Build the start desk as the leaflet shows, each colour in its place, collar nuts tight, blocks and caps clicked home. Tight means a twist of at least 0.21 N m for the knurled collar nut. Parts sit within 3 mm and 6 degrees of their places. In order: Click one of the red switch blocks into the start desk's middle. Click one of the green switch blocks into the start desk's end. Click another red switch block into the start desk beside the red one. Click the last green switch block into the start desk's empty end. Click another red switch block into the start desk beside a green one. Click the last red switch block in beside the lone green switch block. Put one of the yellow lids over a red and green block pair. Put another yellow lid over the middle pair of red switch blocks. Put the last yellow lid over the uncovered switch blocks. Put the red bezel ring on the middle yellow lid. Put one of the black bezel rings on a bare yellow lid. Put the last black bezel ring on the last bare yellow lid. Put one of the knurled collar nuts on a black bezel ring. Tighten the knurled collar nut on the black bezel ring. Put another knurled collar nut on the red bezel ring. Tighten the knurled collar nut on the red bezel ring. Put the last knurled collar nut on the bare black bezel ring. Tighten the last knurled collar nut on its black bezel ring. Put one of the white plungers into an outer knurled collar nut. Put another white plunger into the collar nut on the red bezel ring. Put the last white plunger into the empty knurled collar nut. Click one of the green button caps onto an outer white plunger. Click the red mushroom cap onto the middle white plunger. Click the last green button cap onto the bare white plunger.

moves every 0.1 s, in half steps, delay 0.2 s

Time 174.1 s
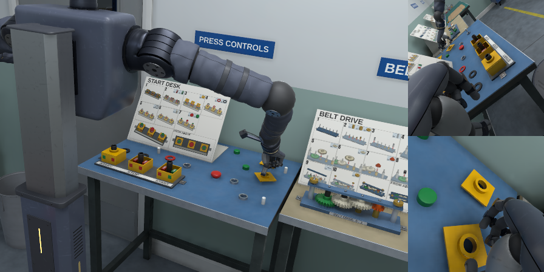C522 R575665581500600500544500590030t516516607i516578607m506543574r490540566l478539560e556567497 L369629632523596486417526549019t515477625i515430625m506457574r490459566l478461559e306567588

R501514498
R501510498
R500506500
hold
Rt501500500
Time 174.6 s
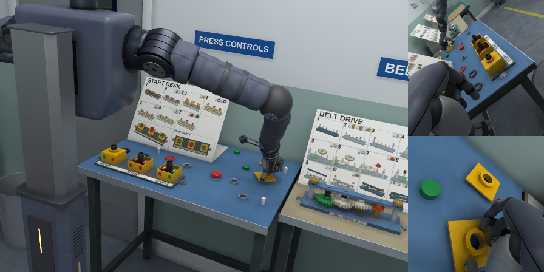C522 R576670581500600500544500590030t516516607i516578607m506543574r490540566l478539560e555570499 L369629632523596486417526549019t515477625i515430625m506457574r490459566l478461559e306567588

hold
Rt501503499i500496500
Rt501505499i500495500
hold
Rt500504500i500500501
Ri500501500
hold
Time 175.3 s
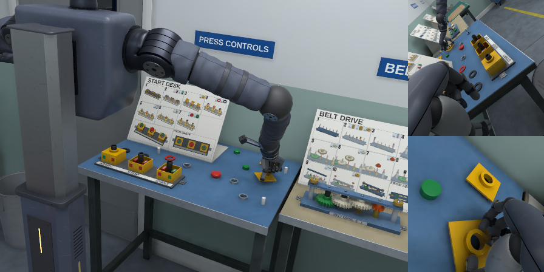C522 R576670581500600500544500590023t517521606i517573607m506543574r490540566l478539560e555570499 L369629632523596486417526549019t515477625i515430625m506457574r490459566l478461559e306567588

Rt501501500
Rt501503500
hold
Rt500501500i500498500
Rt500504498i501493498m500500498r500501498l501501498
R500498500t501509497i502489497m500500497r500500497
Rt501510497i502489497m500500497r500500497l501500497
Rt501511497i502489497m500500497r500500497l500500497
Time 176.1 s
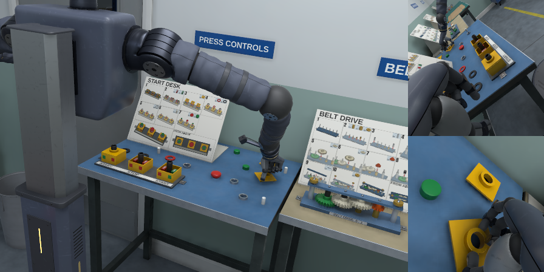C522 R576670581500600500544500590018t517525606i517572607m506543574r490540565l479539559e555570499 L369629632523596486417526549019t515477625i515430625m506457574r490459566l478461559e306567588

Rt501512496m500500497r500500497
Rm500500497r500500497l500500498
Rm500500497r500501497l501501498
hold
Ri501488496m500500497r500501497l500501498
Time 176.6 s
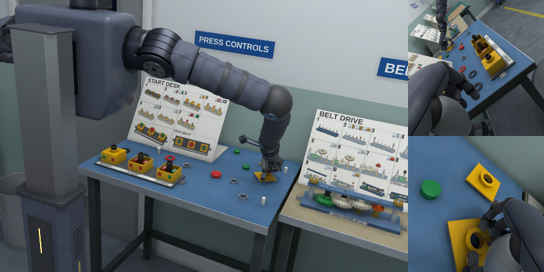C522 R575670581500600500544500590016t517526606i518571607m506543568r490540560l479539555e555570499 L369629632523596486417526549019t515477625i515430625m506457574r490459566l478461559e306567588

R502496501
R502492501
R500488500m500501498r500501499l500501499
R498484499
R498478499
R500476500
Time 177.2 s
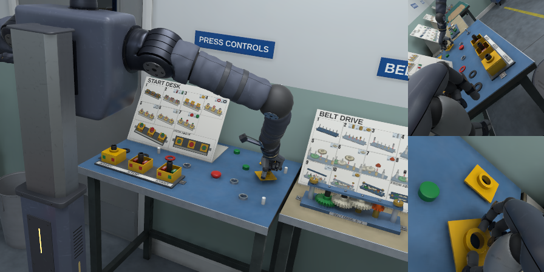C522 R576668581500600500544500590017t517526607i517571607m506544564r490542557l479541552e555569498 L369629632523596486417526549019t515477625i515430625m506457574r490459566l478461559e306567588

R500476500
R500478500
hold
R500496500
hold
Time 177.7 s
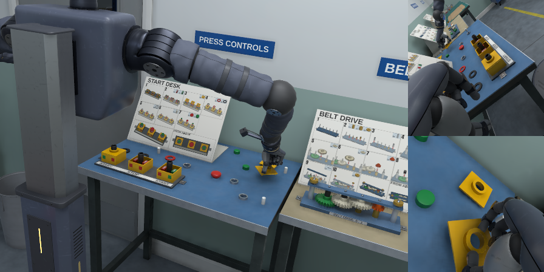C522 R576662581500600500544500590017t517526607i517571607m506544563r490542556l478542551e556565496 L369629632523596486417526549019t515477625i515430625m506457574r490459566l478461559e306567588

hold
R483488493500496500500
R465474488500490500500
R448462486500486500500
R433458485500482500500
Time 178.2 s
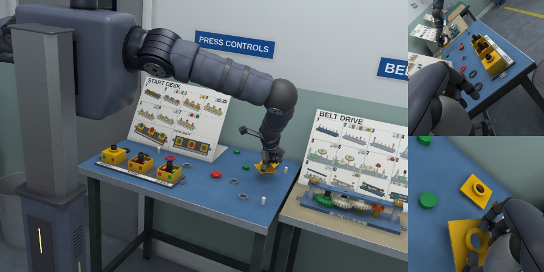C522 R573660580500600500541500591017t517526607i517571607m506544563r490542556l478542551e556564495 L370629632523596486417526549019t515477625i515430625m506457574r490459566l478461559e306567588

R419462482500478500500
R413472481500476500500
R408482485500476500500
R405488488499478502500
R403490491499478502500
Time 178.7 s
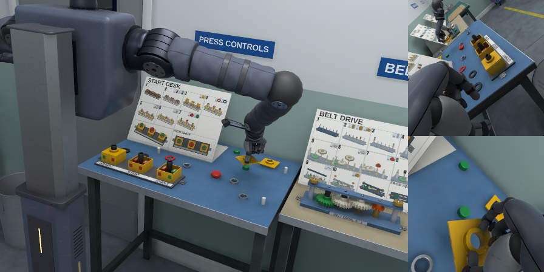C522 R553650576501600501523499597017t517526607i517571607m506544563r490542556l478542551e557557487 L369629632523596486417526549019t515477625i515430625m506457574r490459566l478461559e306567588

R404490490499476502500
R403490487499476502500e502500508
R403492487500478500500
R404492490500478500500
R404496492499478502500
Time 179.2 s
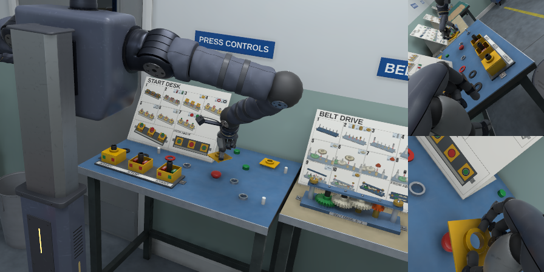C522 R526648572500600500502500600017t517526607i517571607m506544563r490542556l478542551e556557486 L369629632523596486417526549019t515477625i515430625m506457574r490459566l478461559e306567588

R404498501499478502500
R403498507499476502500
R403498512499476502500
R406500516498478499500
R407500517498478499500
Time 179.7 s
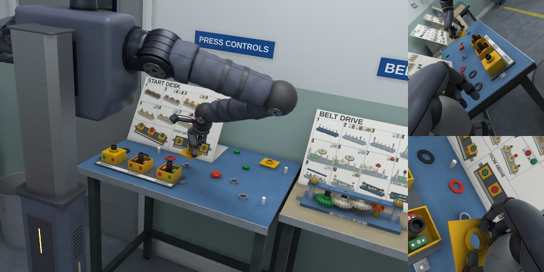C522 R500646572500600500480500598017t517526607i517571607m506544563r490542556l478542551e556565494 L369629632523596486417526549019t515477625i515430625m506457574r490459566l478461559e306567588

R407500517499478502500
R410500516499480502500e476544571
R415500516500482500500
R424504514500488500500
R435508511500492500500
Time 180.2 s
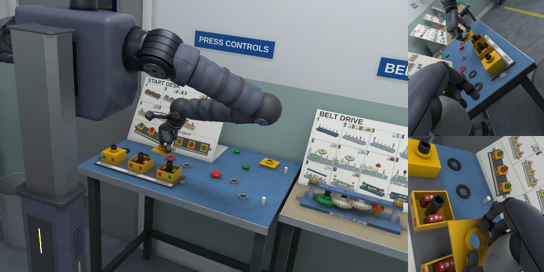C522 R474647577500600499461501592017t517526607i517571607m506544563r490542556l478542551e551579511 L369629632523596486417526549019t515477625i515430625m506457574r490459566l478461559e306567588

R447508510
R456510511500498500500
R464512508
R472514506e479516523
R480512503
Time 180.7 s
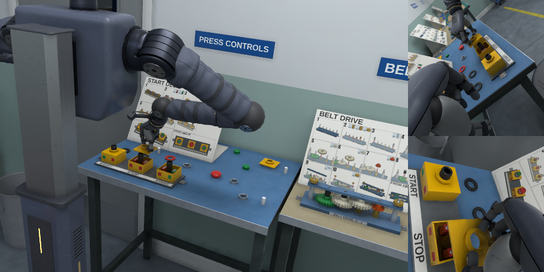C522 R458649580500600499455501589017t517526607i517571607m506544563r490542556l478542551e543589524 L369629632523596486417526549019t515477625i515430625m506457574r490459566l478461559e306567588

R490510502
hold
hold
hold
R501502498
R502504496
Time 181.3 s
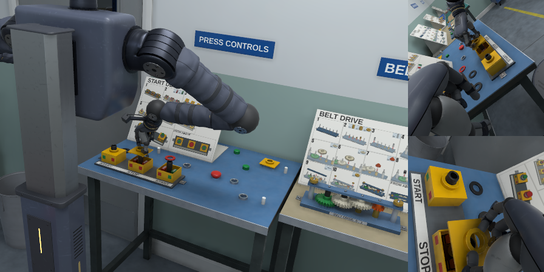C522 R455652580500600499455501590017t517526607i517571607m506544563r490542556l478542551e539592527 L369629632523596486417526549019t515477625i515430625m506457574r490459566l478461559e306567588

R504506497498500499500
R504508497
R503510499
R503512499
R500510500
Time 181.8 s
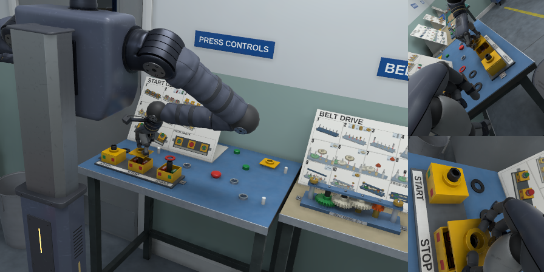C522 R455653580500600498455502589017t517526607i517571607m506544563r490542556l478542551e539593527 L369629632523596486417526549019t515477625i515430625m506457574r490459566l478461559e306567588

R500512500
R500514500
R501516498
R501514498
R501514498
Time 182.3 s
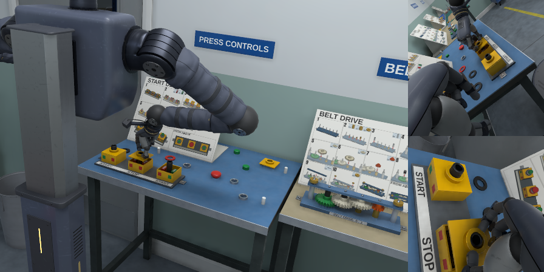C522 R455657580500600498455502589017t518526607i517571607m506544563r490542556l478542551e539594526 L369629632523596486417526549019t515477625i515430625m506457574r490459566l478461559e306567588

R501512498
R501510498
R501506498
R501504498
hold
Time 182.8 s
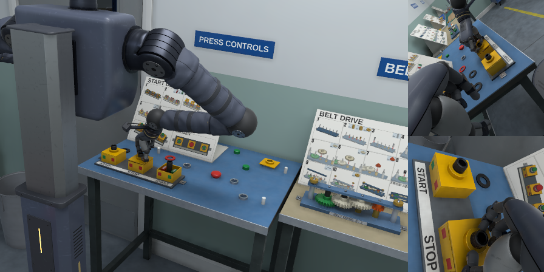C522 R455660580500600498455502589017t518526606i517571607m506544563r490542556l478542551e538595525 L369629632523596486417526549019t515477625i515430625m506457574r490459566l478461559e306567588

hold
Rt500509497i501491497r500501499
R501498498t500503499i500497499r500501500
R501492498t500499500i500501500r500499500
R503484499t500497500i500502500r500499500
R504472497t500496501i500503500
R508462498t499495500i499503500
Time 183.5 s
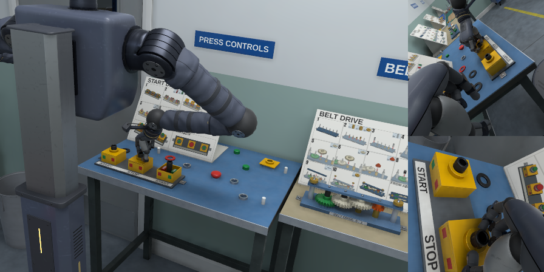C522 R455660580500600498455502589018t517526607i517572608m506544563r490542556l478542551e538595525 L369629632523596486417526549019t515477625i515430625m506457574r490459566l478461559e306567588

R522456496502504501500t498494500i499504500m500499505r500499502l500499501
R540458492502506501500m500500506r500499506l500498505
R564468486503508499500t500497500m500500506r500499505e543452457
R583478485504510500500t500498500m500500506l500499503
R592488485502510501500m500500505r499500502l500500502
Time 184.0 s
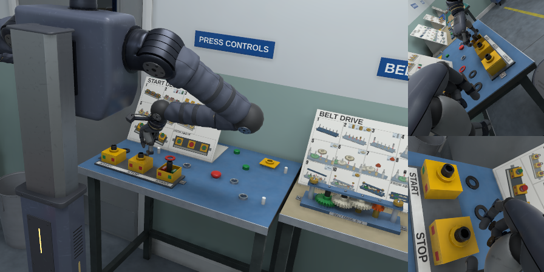C522 R461650579500600499458501591027t516518607i516577608m506544567r491541559l478540553e543590522 L369629632523596486417526549019t515477625i515430625m506457574r490459566l478461559e306567588

R592494488500510500500
R596498490500510500500r500500502l501500502
R600500492500510500500r500500502
R601500493500512500500r500500502l500500502
R600502494500512500500r500500502l500500501
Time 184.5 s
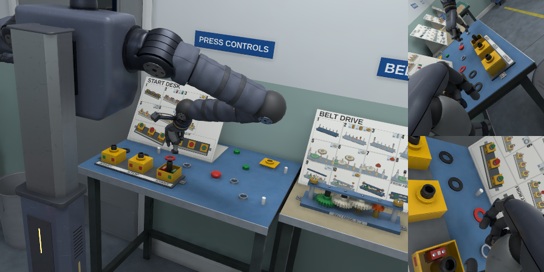C522 R485646575500600500466500594029t516517607i516578608m506544574r490540563l478540558e554574504 L369629632523596486417526549019t515477625i515430625m506457574r490459566l478461559e306567588

R598504498500510500500
R596502506500510500500
R593504520500512500500
R592506531500512500500
R592506535500512500500
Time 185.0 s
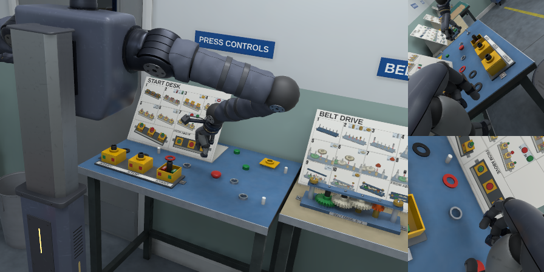C522 R513647575500600501476499597029t516517607i516578608m506544574r490540566l479539559e557561492 L369629632523596486417526549019t515477625i515430625m506457574r490459566l478461559e306567588

R596504537500512500500
R593504538500512500500e505492525
R591506537500512500500
R589506538501512498500
R588508535499514497500
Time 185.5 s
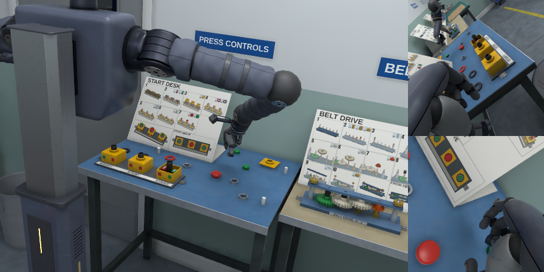C522 R538648584499600500488499599029t516517607i516578608m506544574r490540566l479539559e558558495 L369629632523596486417526549019t515477625i515430625m506457574r490459566l478461559e306567588

R589506536500514500500
R592506540500512500500
R586512548501510498500
R577520555501510498500
R574524562500510500500
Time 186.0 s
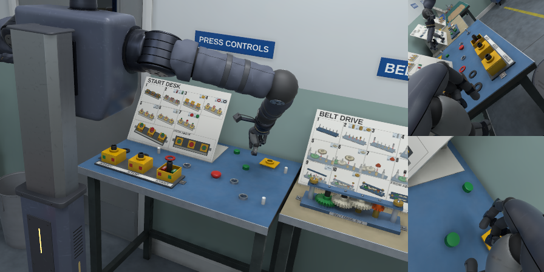C522 R563650595499600500500500600029t516517607i516578608m506544574r490540566l479539559e558560504 L369629632523596486417526549019t515477625i515430625m506457574r490459566l478461559e306567588

R567526561498510499500
R553528549499508497500
R537530533501506498500
R521530516
R507524504
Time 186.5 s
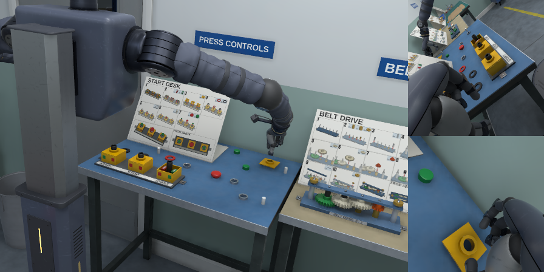C522 R582657610499600500509500600029t516517607i516578608m506544574r490540566l479539559e552572523 L370629632523596486417526549019t515477625i515430625m506457574r490459566l478461559e306567588

R502514501
hold
hold
hold
R500508500
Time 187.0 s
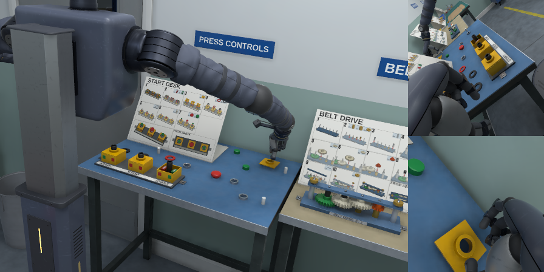C522 R585662612500600500510500600029t516517607i516578608m506544574r490540566l479539559e548577529 L369629632523596486417526549019t515477625i515430625m506457574r490459566l478461559e306567588

R499516502
R498522504
R501524503
R499524502
R500520500
